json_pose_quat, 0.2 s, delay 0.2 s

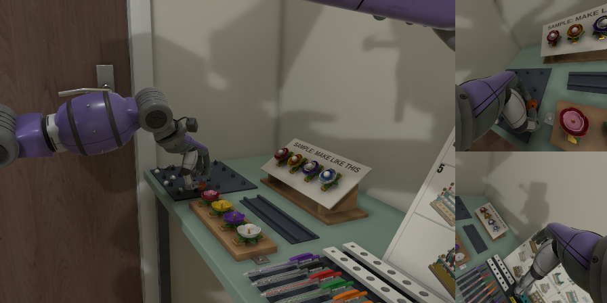R 493 -163 372, 0 0 -100, 95 30 0, 96, tips 15 -12 123, 21 106 124, 4 106 125, -13 107 122. L 480 292 17, 9 -13 -99, -83 -56 0, 11, tips 17 -27 106, 18 -62 107, 6 -43 71, -10 -40 63. Base. Camera 83 -458 339, 51 82 -27, 85 -53 1
{"right": {"position": [0.493, -0.163, 0.372], "rotation": [0.001, 0.591, 0.807, -0.001], "gripper": 0.096, "thumb": [0.015, -0.012, 0.123], "index": [0.021, 0.106, 0.124], "middle": [0.004, 0.106, 0.125], "ring": [-0.013, 0.107, 0.122]}, "left": {"position": [0.480, 0.292, 0.017], "rotation": [0.038, 0.879, -0.469, 0.073], "gripper": 0.011, "thumb": [0.017, -0.027, 0.106], "index": [0.018, -0.062, 0.107], "middle": [0.006, -0.043, 0.071], "ring": [-0.010, -0.040, 0.063]}, "base": [0.000, 0.000, 0.000]}

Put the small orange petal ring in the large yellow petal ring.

{"left": {"position": [0.470, 0.237, 0.049], "rotation": [0.039, 0.870, -0.487, 0.070], "gripper": 0.010, "index": [0.018, -0.061, 0.107], "middle": [0.006, -0.043, 0.070], "ring": [-0.010, -0.040, 0.064]}}
